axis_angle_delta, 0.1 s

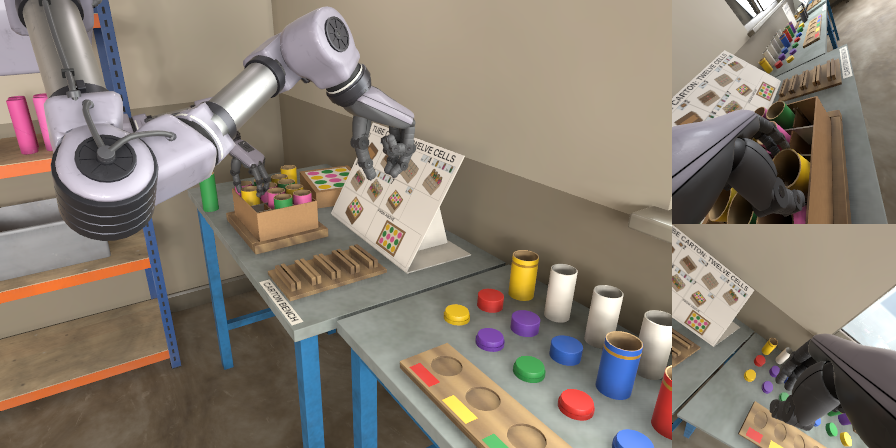R 438 -381 1133, 1 1 -100, 100 -1 1, 21, tips 15 29 124, 22 65 125, 5 65 125, -11 40 66, -27 37 60. L 419 285 900, 1 1 -100, -58 81 0, 55, tips 15 -11 124, 24 -81 125, 5 -81 126, -12 -42 56, -28 -40 52. Base. Camera 36 -1027 1374, 41 82 -40, 89 -46 -4

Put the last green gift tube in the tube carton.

right gripper: 2.1; thumb: 0.0 0.0 0.0; index: 0.0 0.0 -0.1; middle: 0.0 0.0 0.0; ring: 0.0 0.0 0.0; little: 0.0 0.1 -0.1
left position: -0.1 0.2 1.7; gripper: 5.5; thumb: 0.0 0.0 0.0; index: 0.0 0.0 0.0; middle: 0.0 -0.2 0.0; ring: 0.0 0.1 0.3; little: 0.0 0.1 0.3
